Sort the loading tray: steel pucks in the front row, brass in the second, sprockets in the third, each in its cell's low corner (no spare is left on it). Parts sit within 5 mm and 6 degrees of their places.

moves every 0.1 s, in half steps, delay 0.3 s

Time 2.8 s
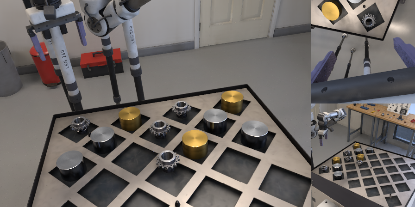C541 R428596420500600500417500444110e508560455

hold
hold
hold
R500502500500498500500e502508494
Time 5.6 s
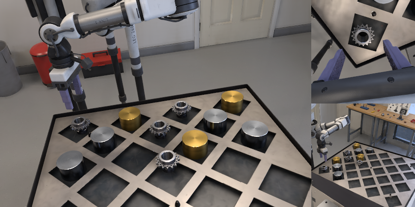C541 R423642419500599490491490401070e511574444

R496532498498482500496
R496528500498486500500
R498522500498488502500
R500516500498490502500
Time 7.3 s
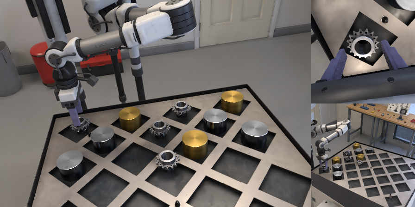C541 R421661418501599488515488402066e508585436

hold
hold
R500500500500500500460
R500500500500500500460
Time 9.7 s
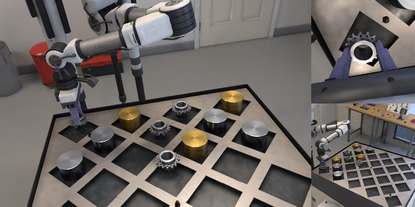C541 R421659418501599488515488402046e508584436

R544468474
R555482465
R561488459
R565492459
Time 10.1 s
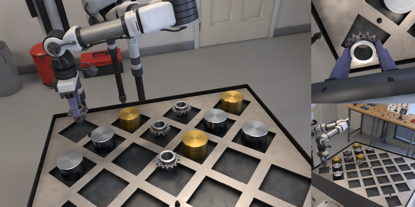C541 R424650417501599488515488402046e511580441

R567492458
R569492458
R571492456
R571492456
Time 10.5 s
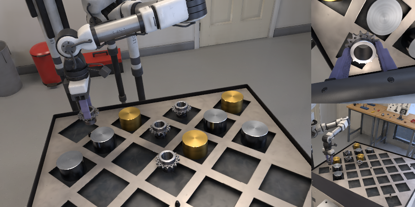C541 R434647411501599488515488402046e518582451

R569494456
R565494459
R563494459
R559496461
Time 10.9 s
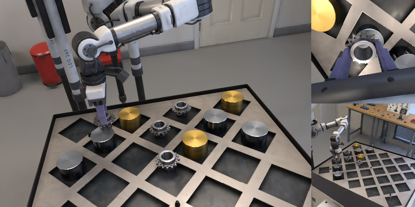C541 R448646402501599488515488402046e523584460

R555504463
R544522470
R528536476
R515544485
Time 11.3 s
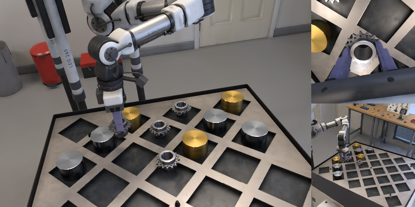C541 R461645393501599488515488402046e526586464

R503544492
R500538496
R500530496
R500520496
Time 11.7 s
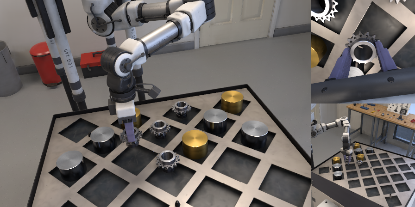C541 R470651387501599488515488402046e527590464

R502512498e502512500
Re502508502
hold
hold
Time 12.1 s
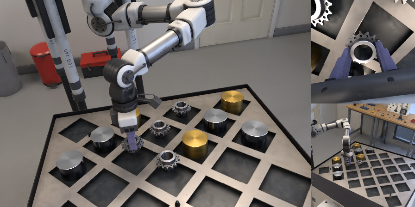C541 R470658386501599488515488402046e527594463

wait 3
R498500504
R498500506
R499500508
R499502508
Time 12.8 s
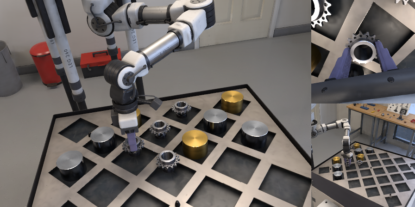C541 R470659386501599488515488402046e527595463

R498504506
R500504502
R500502500
R500502500
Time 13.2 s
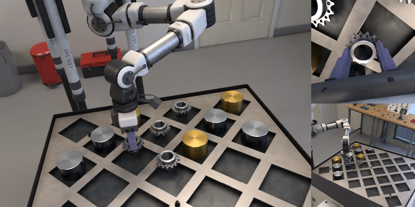C541 R470659388501599488515488402046e527595464

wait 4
R500502500500500500518
hold
hold
hold
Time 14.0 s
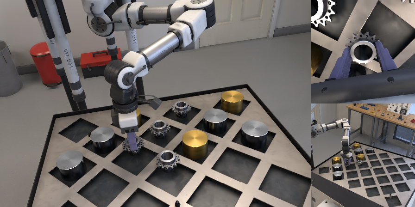C541 R470660388501599488515488402046e527595464

hold
hold
hold
hold
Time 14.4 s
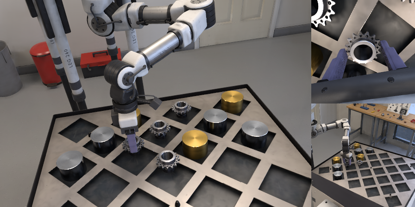C541 R470660388501599488515488402064e527595464

R500492500500500500503
R498482502500500500511
R490468505
R479464508500500500519
R462470505
R448484504500500500507
R442496503
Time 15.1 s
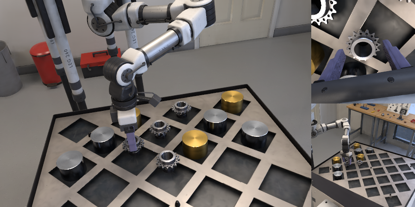C541 R469657389501599488515488402075e527593464

R446500502500500500503
R460500503
R472500502
R486500501
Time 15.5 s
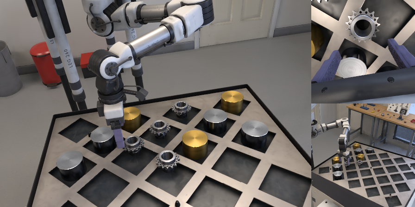C541 R460653390501599488515487402090e524590459

hold
hold
B499499500
B491497500
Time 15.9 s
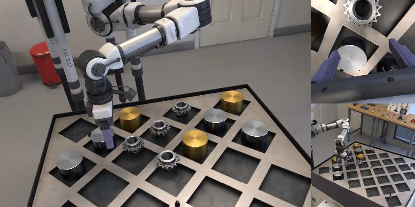C541 R453653390502599488515487402093e522590454

B478495500
B469493500
R496496504 B471493500
hold
hold
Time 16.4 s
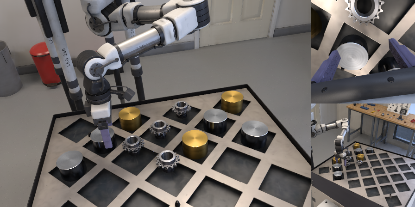C541 R451654392501599488515488402093e519590457

hold
hold
hold
hold
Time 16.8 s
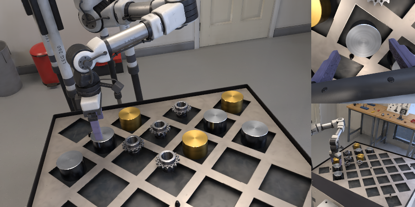C541 R444653398502599487515487402093e514590462

hold
R500508498
R500516498
R500530498
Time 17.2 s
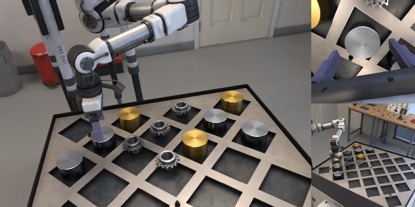C541 R445653398501599488515487402093e514590462

R500540498
R500544496
R500544496
R500536496
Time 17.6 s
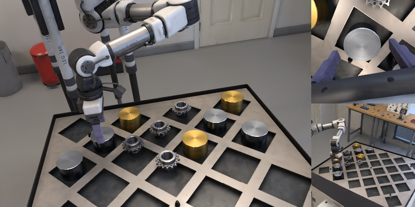C541 R445655397501599487515487402093e514591461

R500526498
hold
R500504500
hold
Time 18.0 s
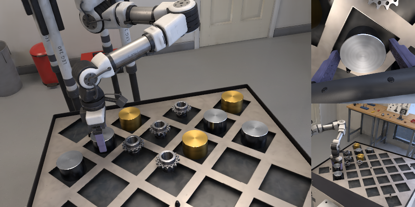C541 R445665396501599488515488402093e514595460

R500500500500500500460
R500500500500500500460
R500500500500500500460
hold
R500500500500500500460
R500500500500500500460
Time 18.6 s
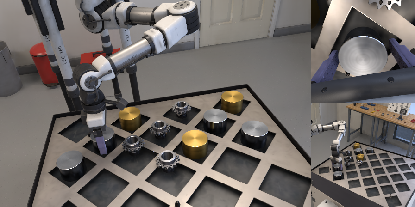C541 R445666396501599488515488402093e514596460

R500500500500500500490
R500500500500500500490
R500500500500500500490
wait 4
R500496500
R500492500
R500486500
R500480502
R500476502
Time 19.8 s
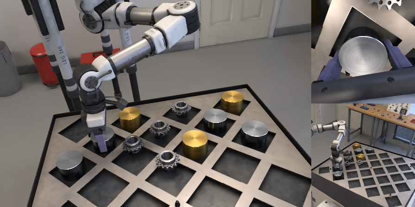C541 R445666396501599488515488402075e514596460

R500476502
hold
R500478502
hold
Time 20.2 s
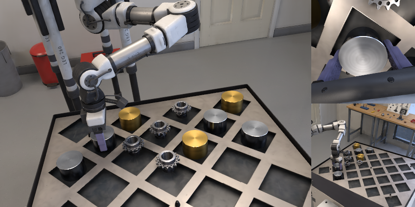C541 R445665396501599488515488402075e514595460

R498482502
hold
hold
hold
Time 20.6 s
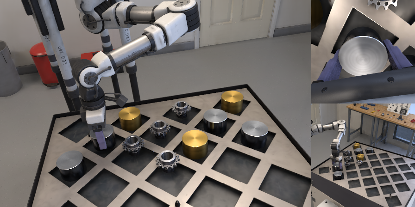C541 R445663397501599488515488402075e514594460

R500482502
R500476502
R498466504
R495458508
R485454517
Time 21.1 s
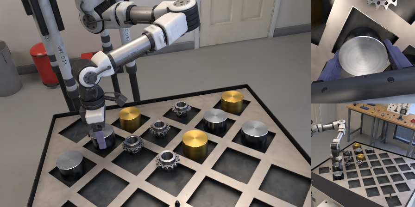C541 R445663397501599488515488402075e514594460

R474458526
R461472535
R453486540
R447494542
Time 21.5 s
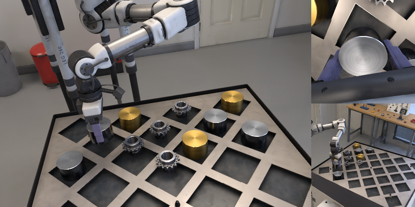C541 R444657398501599488515488402075e514591461

R445496543
R445496545
R445498545e479502468
R449500542e475504466
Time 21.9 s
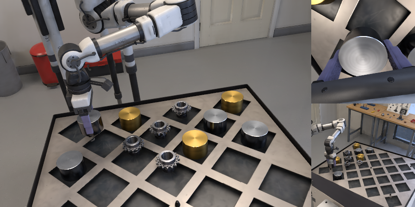C541 R434655406501599488515488402075e512589458

R453506538e475504466
R464518527e480506472
R477528516e484514477
R490532505e489518485
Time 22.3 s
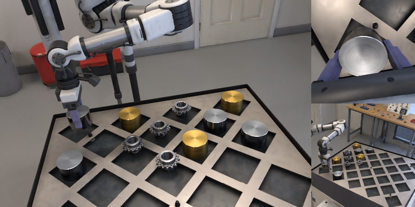C541 R424657414501599488515488402075e508589452

R496526500e493514491
R500516500e496508496
R500504500e498506498
R500496500e498500500
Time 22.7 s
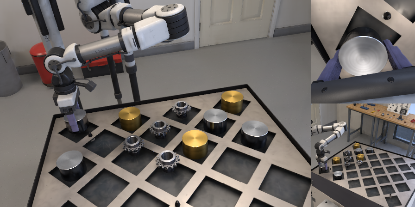C541 R419664417501599488515488402075e504592446

Re498496500
hold
hold
hold
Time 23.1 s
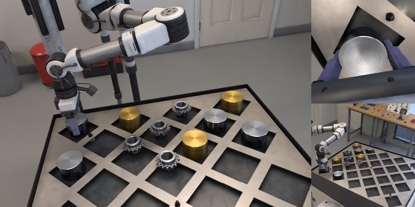C541 R419668417501599488515488402075e504594446

R500490504
R498490506
R499490510
R499490512
R499492512
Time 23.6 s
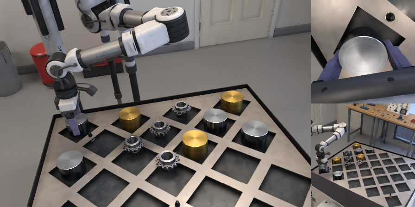C541 R419668417501599488515488402075e504594446

R499494508
R498496504
hold
R500492504
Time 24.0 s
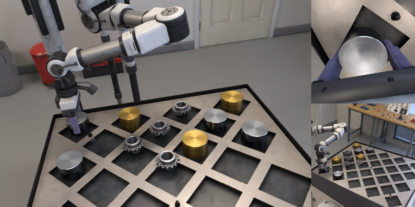C541 R418669419501599488515488402075e504594446

hold
hold
hold
hold
R500490502
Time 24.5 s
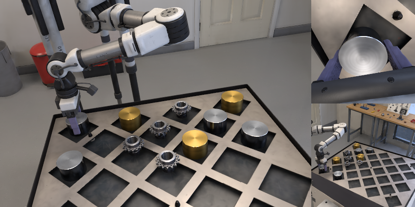C541 R418669419501599488515488402075e504595446

R500492502
hold
R500492504
hold
hold
hold
hold
hold
R500488502
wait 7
R500498502500500500516
hold
hold
R500498502
hold
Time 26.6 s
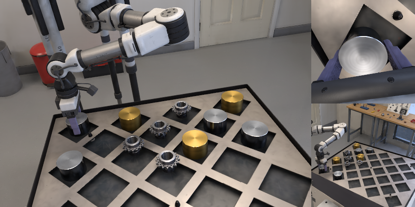C541 R418670419501599488515488402075e504595446

hold
hold
hold
R500496500
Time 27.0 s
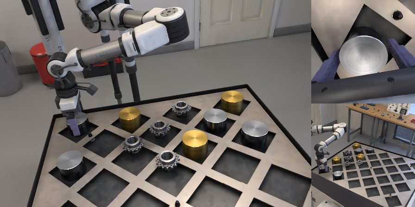C541 R418669419501599488515488402091e504595446

R500490502
R500476504
R500464506
R502452506
R511448507
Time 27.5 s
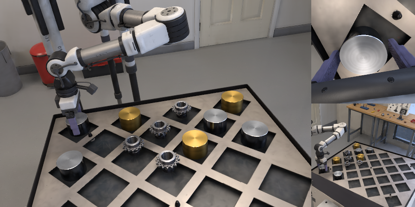C541 R418668420501599488515488402091e504595446

R535458507
R559474507
R577488506
R585494505500500500503
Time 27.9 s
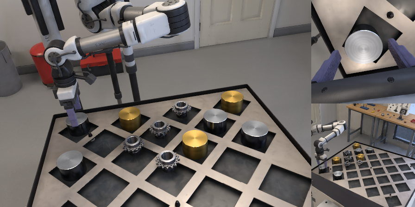C541 R419660421501599488515488402091e505590448

R589500505
R591500505500500498504
R589500503
R587500503
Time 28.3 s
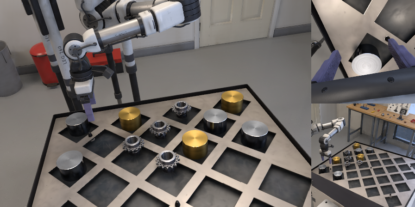C541 R435656422501599488515488402091e515589464

R582502501e523518586
R576506500
R558524497
R536542497
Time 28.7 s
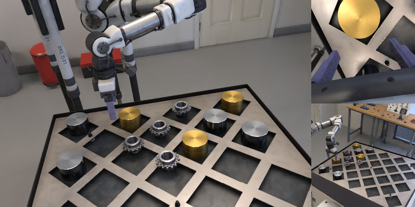C541 R453656423501599487515487402095e522591484

R516548497
R506542496
R500530496
R500520498
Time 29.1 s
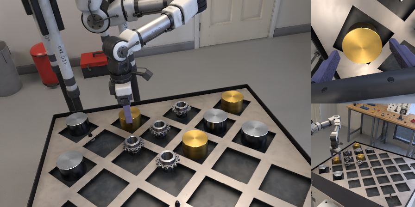C541 R463661422502599488515487402095e524595495

R500510498
hold
hold
R500500500500500500460
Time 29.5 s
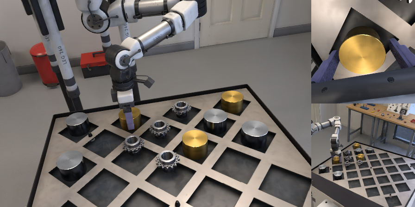C541 R464667422502599488515487402095e525598494

R500500500500500500460
R500500500500500500460
hold
R500498500500500500460
R500498498500498500490
R500498498500498500490
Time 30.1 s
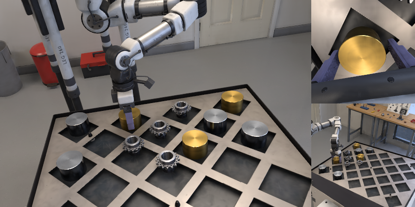C541 R464668422502599487515487402090e525599494

R500498498500500500490
hold
hold
hold
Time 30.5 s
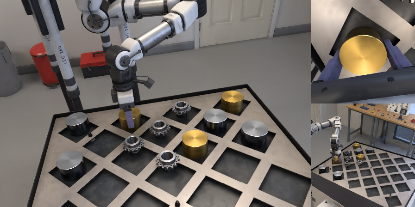C541 R464668422502599488515488402075e525599494

hold
R500492500
R500484500
R500470502
R498452502
R490440497
R481430488
R469444468
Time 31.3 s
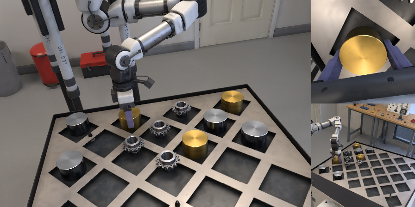C541 R464667422502599489515488402075e525598494

R460464453
R451480444
R451482442
R451482444
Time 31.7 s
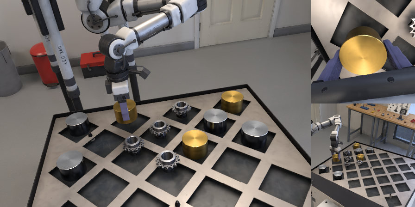C541 R461656419502599488515488402075e523592490

R454486448e474506426
R460500453e477512438
R471514462e480516451
R484526477e488512471
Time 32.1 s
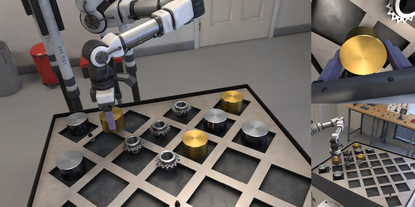C541 R451655407502599488515488402075e519591472

R495526490e495514486
R502518496e500510496
R500508500e500508498
hold
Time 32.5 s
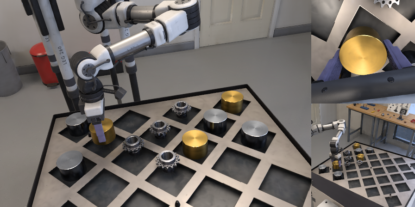C541 R445660399502599488515488402075e515594462

R500490502
hold
hold
hold
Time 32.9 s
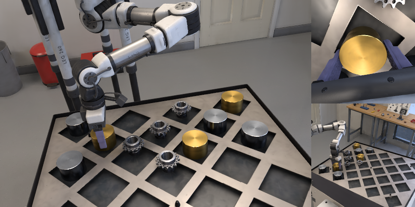C541 R445665399502599488515488402075e515597461

hold
hold
hold
R498486504
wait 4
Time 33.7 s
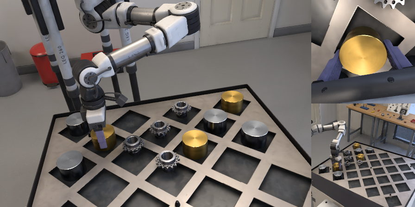C541 R445664398502599488515488402075e515597461

R498488504
R497490508
R497490510
R497492508
R498494506
hold
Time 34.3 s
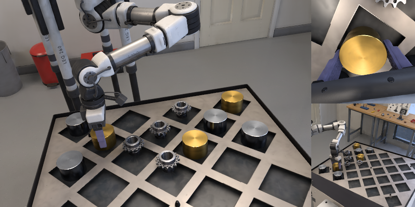C541 R444664399502599488515488402075e515597461

R500492502
hold
hold
hold
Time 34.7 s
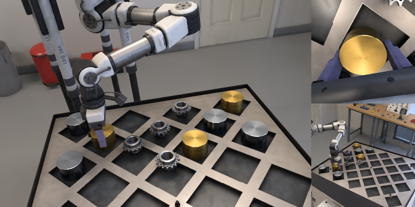C541 R444666400502599488515488402075e515597461

hold
hold
R500490502
hold
R498492504
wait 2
R500492502
hold
